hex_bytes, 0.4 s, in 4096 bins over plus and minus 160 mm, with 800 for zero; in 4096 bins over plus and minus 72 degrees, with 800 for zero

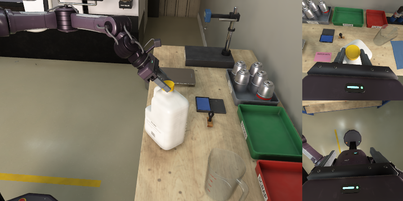R -369 134 591, 0 100 0, -7 0 -100, 110. L 76 527 783, 72 69 -6, -9 1 -100, 46. Camera 795, 2 61 79, 100 -3 0

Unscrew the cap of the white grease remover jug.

7FF80080080080080000081880C7EE9538016B3AB5
